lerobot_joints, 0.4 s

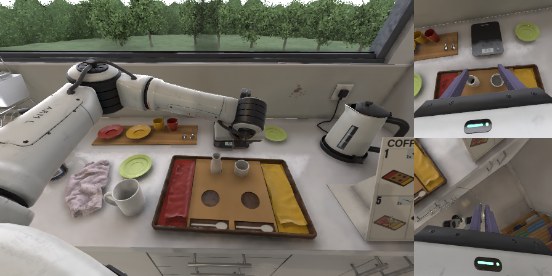R joints 67 77 -57 140 87 -99 78, 326 -302 148, 14 -5 -99, -31 -95 0, 10. L joints 97 26 -101 101 -122 88 -76, 580 151 150, 55 26 -79, 44 -90 1, 88. Torso joints 395. Base. Head 26 39. Camera 147 37 526, 70 34 -63, 44 -90 0
{"right_j1.pos": 67.0, "right_j2.pos": 77.4, "right_j3.pos": -56.8, "right_j4.pos": 139.9, "right_j5.pos": 86.6, "right_j6.pos": -99.0, "right_j7.pos": 78.1, "right_grip.pos": 8, "left_j1.pos": 97.1, "left_j2.pos": 26.5, "left_j3.pos": -101.3, "left_j4.pos": 101.0, "left_j5.pos": -122.3, "left_j6.pos": 88.2, "left_j7.pos": -76.4, "left_grip.pos": 69, "t1.pos": 395.3, "forward.pos": 0.0, "left.pos": 0.0, "turn_left.pos": 0.0, "pan.pos": 25.8, "tilt.pos": 39.0}

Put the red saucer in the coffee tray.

{"right_j1.pos": 67.0, "right_j2.pos": 77.3, "right_j3.pos": -56.8, "right_j4.pos": 139.9, "right_j5.pos": 86.6, "right_j6.pos": -99.1, "right_j7.pos": 78.1, "right_grip.pos": 8, "left_j1.pos": 98.5, "left_j2.pos": 41.9, "left_j3.pos": -102.7, "left_j4.pos": 108.9, "left_j5.pos": -123.5, "left_j6.pos": 85.4, "left_j7.pos": -81.5, "left_grip.pos": 81, "t1.pos": 395.3, "forward.pos": 0.0, "left.pos": 0.0, "turn_left.pos": 0.0, "pan.pos": 25.8, "tilt.pos": 39.0}
